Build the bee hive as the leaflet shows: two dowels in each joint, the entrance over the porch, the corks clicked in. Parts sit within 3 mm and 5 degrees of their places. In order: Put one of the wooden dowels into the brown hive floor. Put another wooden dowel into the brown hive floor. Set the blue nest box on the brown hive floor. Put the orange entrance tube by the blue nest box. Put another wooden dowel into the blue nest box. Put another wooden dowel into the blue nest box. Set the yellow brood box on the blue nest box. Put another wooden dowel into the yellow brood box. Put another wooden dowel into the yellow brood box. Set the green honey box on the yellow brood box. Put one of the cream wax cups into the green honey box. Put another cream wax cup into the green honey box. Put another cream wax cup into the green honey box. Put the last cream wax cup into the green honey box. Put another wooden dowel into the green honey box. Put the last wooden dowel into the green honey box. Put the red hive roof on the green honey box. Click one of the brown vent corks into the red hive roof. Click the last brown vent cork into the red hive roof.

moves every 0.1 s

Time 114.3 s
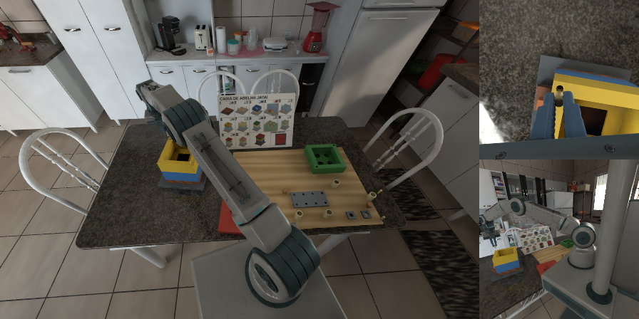C550 R419650426497599514599501516008e471574349

R501512500
R501515500
R500512500
R500509500
R500507500
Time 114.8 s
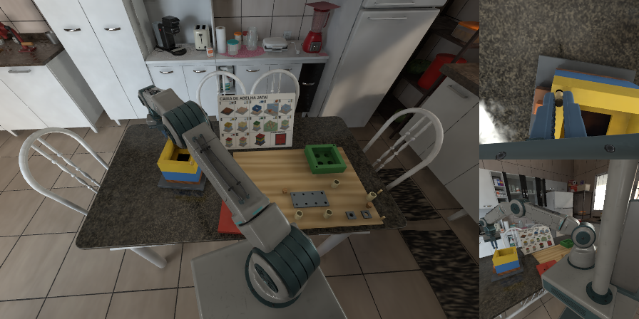C550 R419656426497599514599501515008e470576349

R500507500
R501508500
R500509500
R500508500
hold
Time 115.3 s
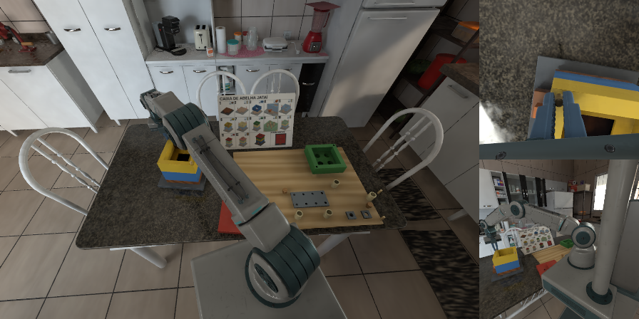C550 R419660426497599514599501515008e470578350

R500501500
hold
hold
R500501500500500500536
hold
hold
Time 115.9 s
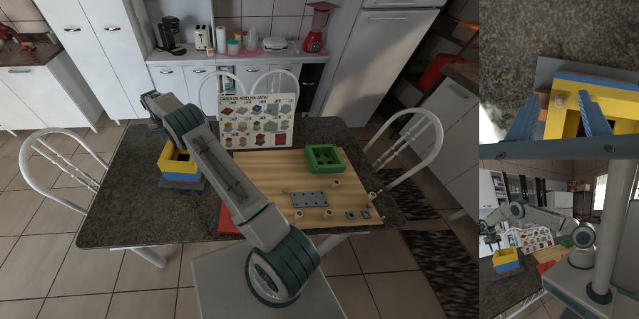C550 R419660426497599514599501515044e470578350

hold
R501495500
R500487500
R504481500
R511482500
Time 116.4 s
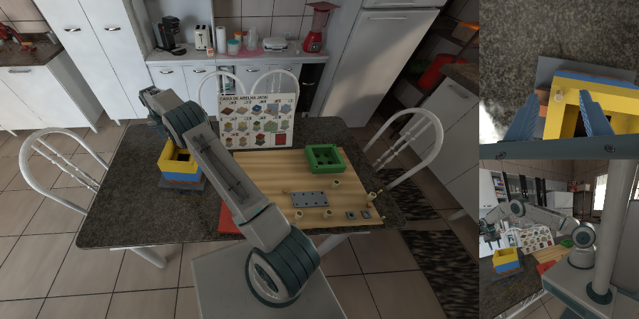C550 R420655426497599514599501516044e470576349

R523486500
R536490500499501500500
R547494499
R554497499499501499500
R557499499499501499500
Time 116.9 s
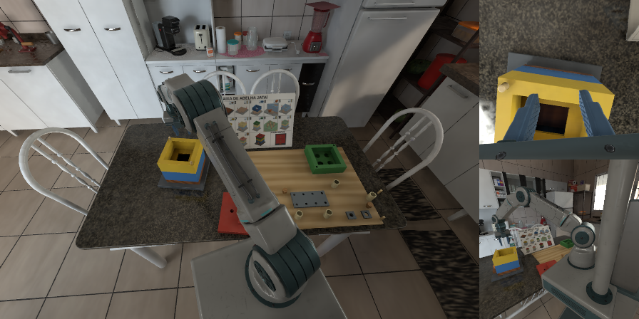C550 R441652426498599513599500514044e480561348

R557501499
R558503499498501500500
R558503498498501500500
R558504499498501500500
R557505498
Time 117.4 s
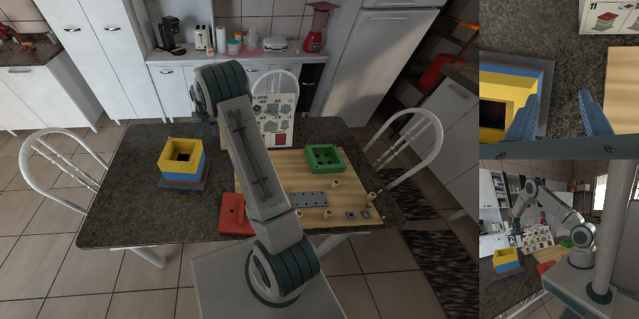C550 R470654425498599511599501513044e495551348

R557505499499501499500
R557505499499502499500
R557506499498502499500
R557507499
R557507499498501500500
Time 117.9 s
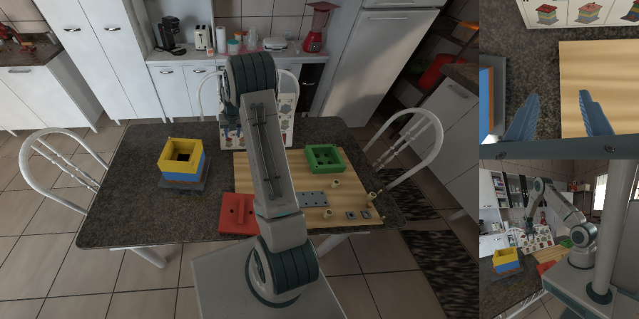C550 R498657424499600509599500511044e509547349

R557507498
R557508499499501500500
R557509498499501500500
R557509499498501499500
R557509499
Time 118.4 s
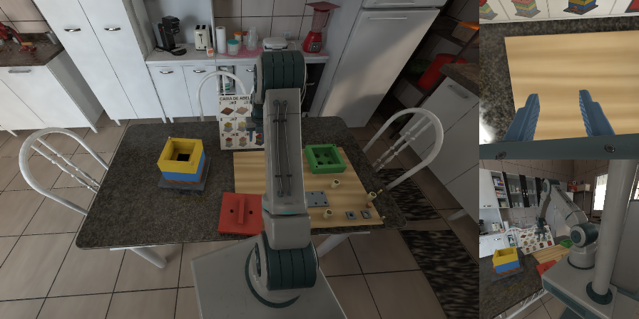C550 R527661423499600506600500509044e523547352

R556509499499501500500
R556509498499501500500
R556510499499501500500
R556511499499501500500
R556511499499501500500
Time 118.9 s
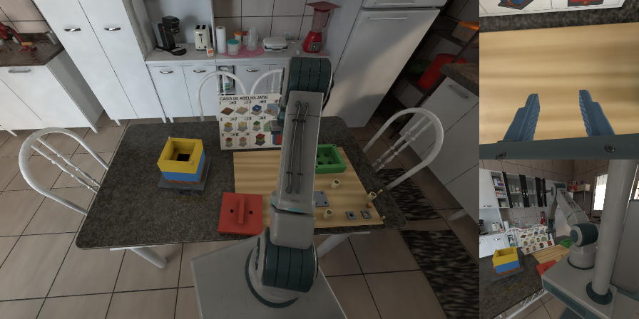C550 R556666422499600505600501508044e539551354

R556511499499501499500
R556513499498501499500
R556514499
R555515499499501500500
R554515498499501500500
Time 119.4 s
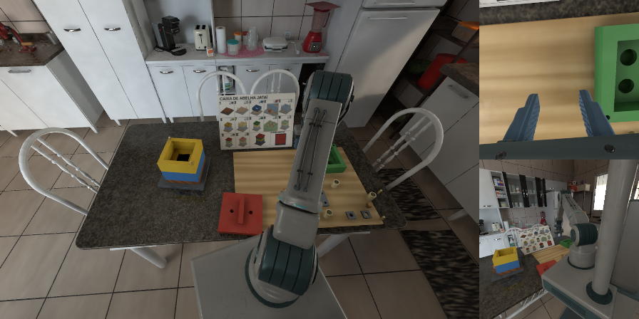C550 R584673422499600502600500506044e554560357

R550517499
R543517499499501499500
R531516499
R519514499
R509510500500500500500
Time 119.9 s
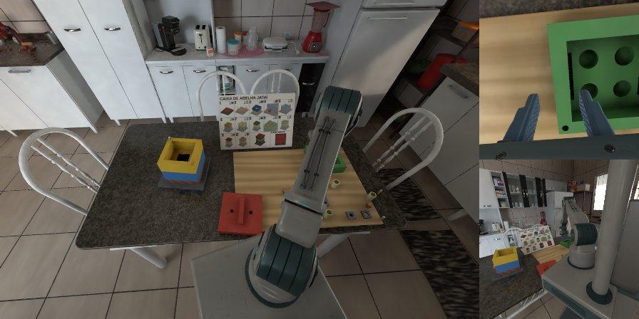C550 R601681421500600501600500505044e565571359

hold
R500501500
hold
hold
R500507500
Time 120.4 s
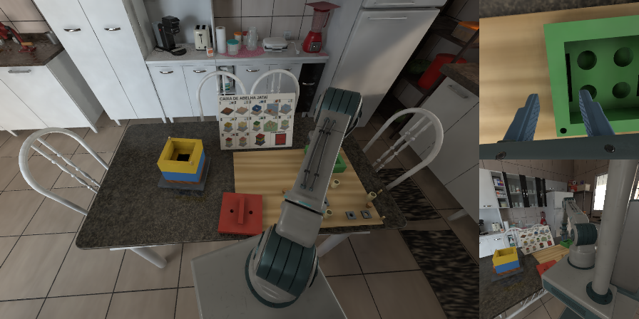C550 R601681421500600501600500505044e566572359

R500514500
R500521500
R500523500
R500523499
R500521500
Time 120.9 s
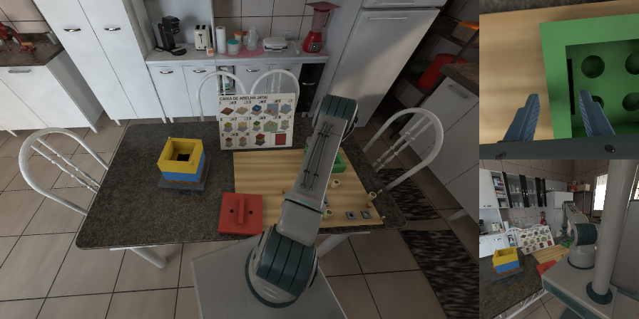C550 R601692421500600501600500505044e567578361

R500516500
R500512500
R500506500
hold
hold
R500500500500500500460
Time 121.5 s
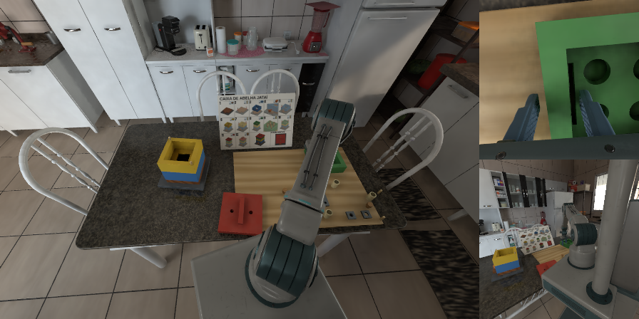C550 R601696421500600501600500505044e568582362

R500500500500500500460
R500500500500500500460
R500500500500500500490
R500498500500500500490
R500491500500500500490
R498483500
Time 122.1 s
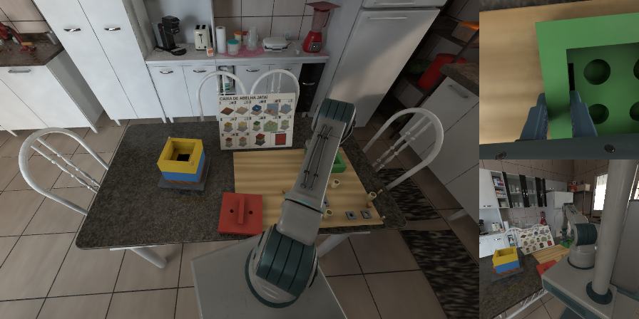C550 R601696421499600500600501505022e568581362

R490473499500498499500
R479467496500496498500
R466466494500492498500
R458468491500489499500
R451472490500487500500
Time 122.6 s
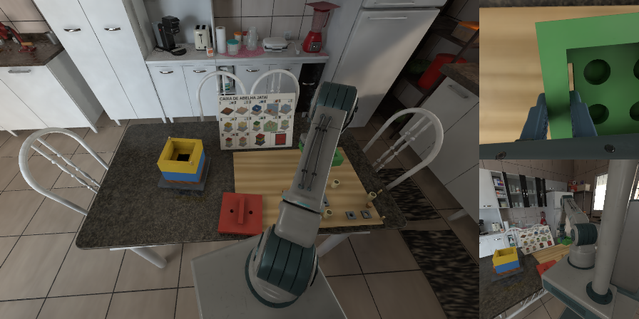C550 R589682419500600501599500515022e560566358

R449474490500487500500
R448477490500487499500
R448478489500487499500
R447480489500487499500
R447481489500486499500
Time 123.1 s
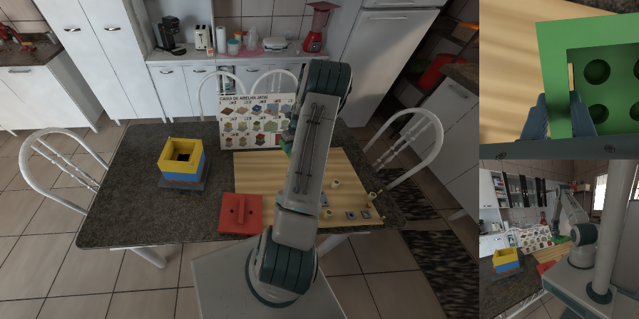C550 R563671414500600501593500537022e547551352

R446482490500486499500
R447482490500487500500
R446483489500487500500
R447484489500487499500
R446484489500487499500
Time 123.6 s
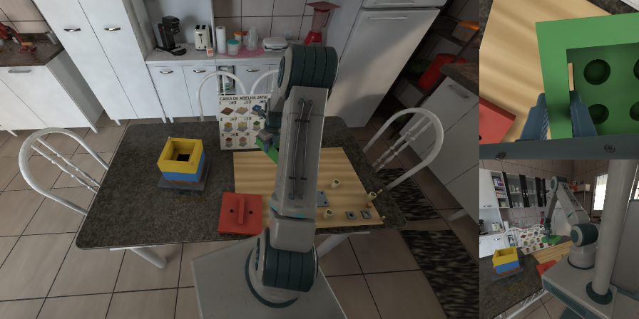C550 R535663408500600500582500558022e534542347

R446485489501487499500
R446485489501487500500
R446486489500487500500
R445486490500487500500
R445487489501487499500
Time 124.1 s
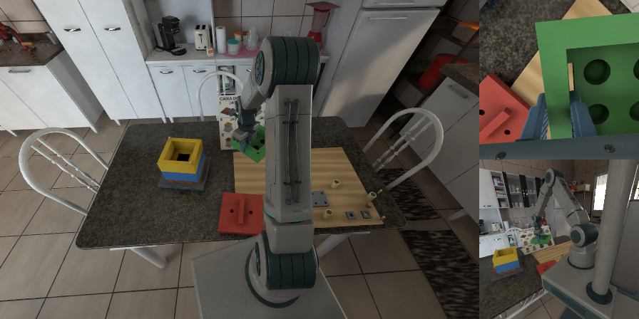C550 R508656403499600500567501575022e523537342

R445487489501486499500
R446488489501487500500
R446489490501487500500
R446489490501487500500
R444489489501486499500
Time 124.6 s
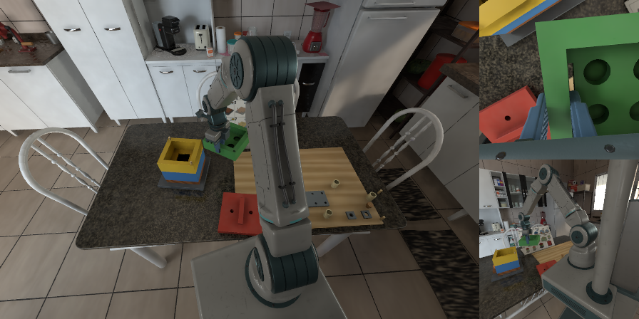C550 R480650398500600500547500588022e512536338

R445490489501487500500
R445491489501487500500
R445492489501487500500
R445493489501487500500
R446495489501487500500
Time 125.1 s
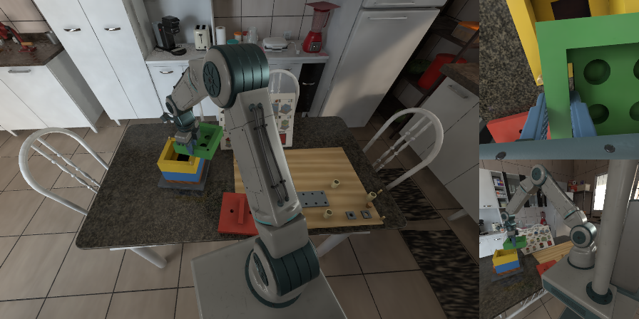C550 R452647393500600500526500597022e500539338

R452497491501489500500
R459500492501490500500
R472503495501493500500
R484505497501496500500
R494504499501498500500
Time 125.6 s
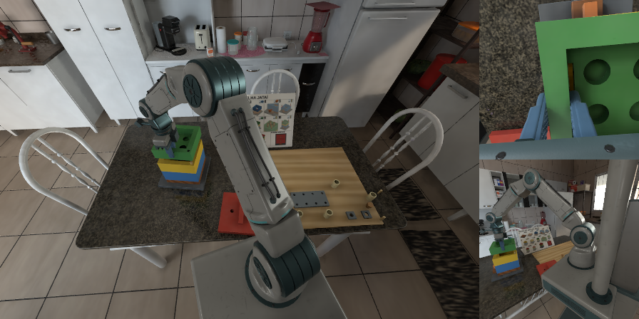C550 R434648389500600500511500599022e491545340

hold
R500498500
hold
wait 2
R501503500502500501500
R501507500
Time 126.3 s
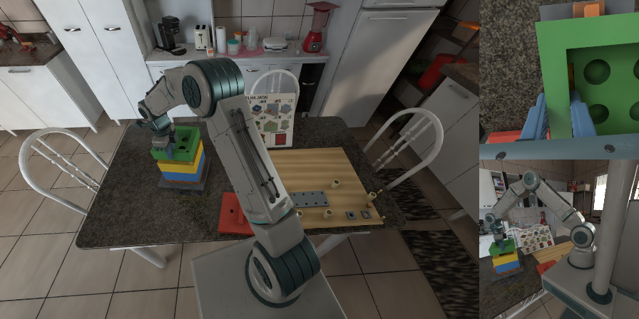C550 R433649389499600500510500600022e491545340

R501508501
R500507501
R500505500
R501505500
R501504500
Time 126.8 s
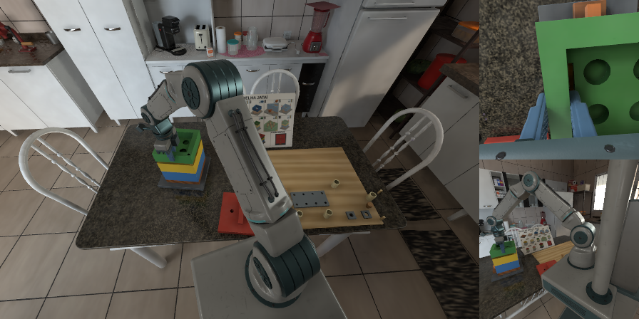C550 R433653389499600501510499600022e490547341

R501505500
R500505500
R500505500
hold
hold
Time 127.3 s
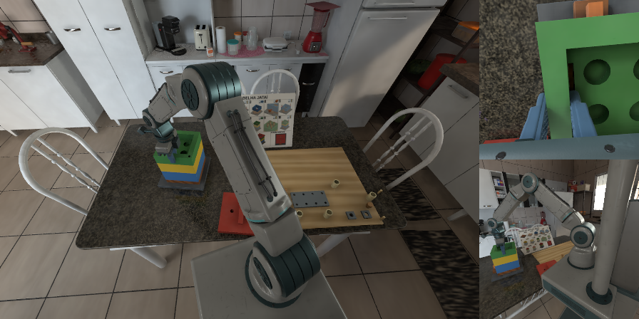C550 R433656389499600501510499600022e489548342

hold
R500500500500500500522
hold
hold
hold
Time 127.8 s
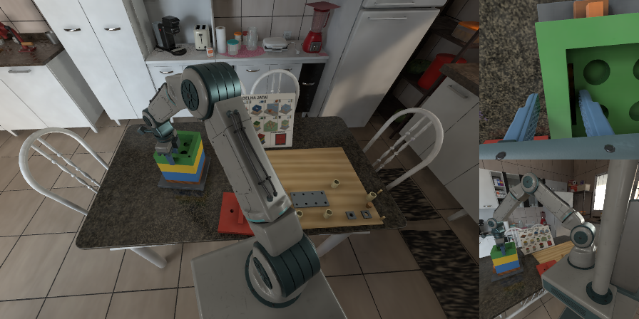C550 R433656389499600500510500600044e489548342

R500496500
R500487500
R500478501
R501474502
R508476505500501500500
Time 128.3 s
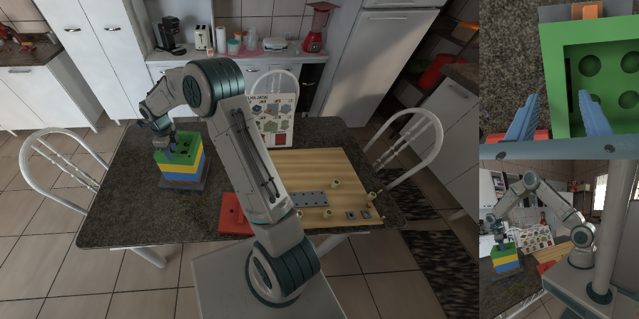C550 R434647390499600501510499600044e491545340

R519479509500502500500
R533484511500504500500
R546490509500506500500
R555497505500508500500
R559501501500508500500
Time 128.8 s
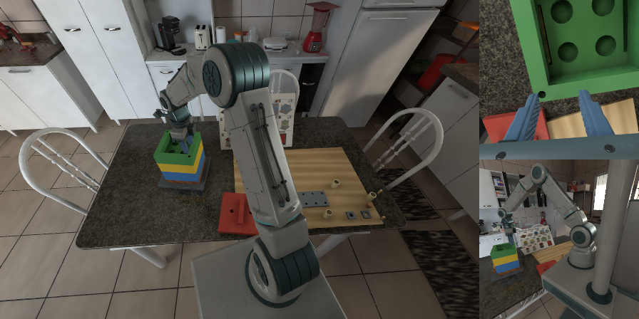C550 R454642394499600501519499598044e501538337

R559505497500508500500
R558507494500508500500
R557509492500508499500
R557511491499509499500
R556513489499509500500
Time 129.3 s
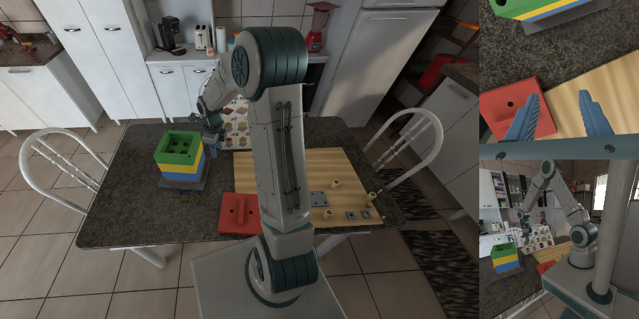C550 R483647390500600501533499594044e514531332

R556513487500508500500
R556514485500508500500
R555515483500508500500
R553516482500508500500
R553516481500508499500
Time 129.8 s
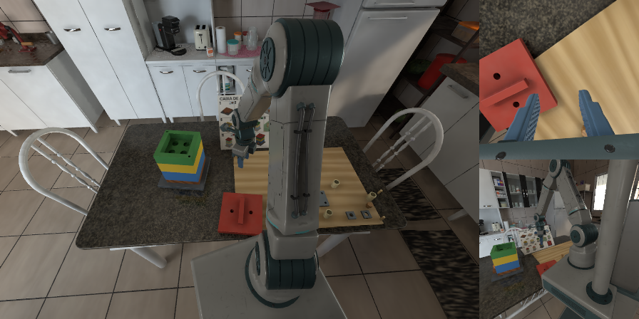C550 R510654382499600502546499589044e524528328

R552517480499508499500
R552518479499509500500
R551519478500509500500
R550520476500508500500
R548521474500508499500
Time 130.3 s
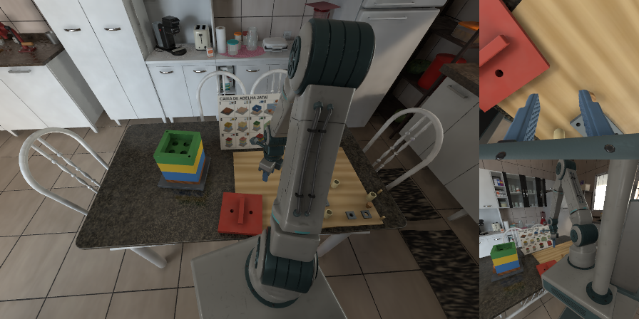C550 R536664370500600501559499581044e535528328

R547521473500508499500
R546522472500508500500
R545523471500508500500
R543525469500508500500
R540527468500508499500
